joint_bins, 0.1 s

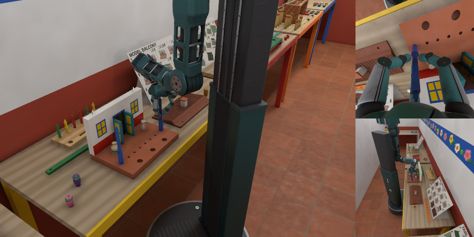R joints 70 -6 99 -36 -111 -68, 103 -237 123, 1 0 -100, 98 -17 1, 19, tips 0 -18 152, 16 9 152, -15 9 152. Torso joints 842. Base. Camera 424 821 774, -30 -79 -53, -94 35 0

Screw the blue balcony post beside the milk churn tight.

125 124 132 125 139 114 35 128 128 128 128 128 128 128 128 128 128 128 128 128
